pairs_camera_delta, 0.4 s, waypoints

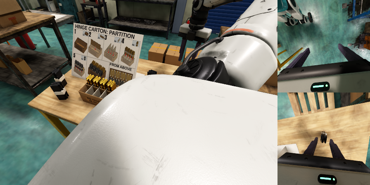R 253 -172 680, 0 70 72, 78 45 -44, 53. L -446 404 -171, 0 69 72, -34 68 -65, 128. Base. Head -70 46. Camera 504, 0 -70 -72

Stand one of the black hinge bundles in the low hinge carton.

R: position x=-1 y=+18 z=+17 grip=-3 | base forward=+0 left=+0 turn_left=+0.0
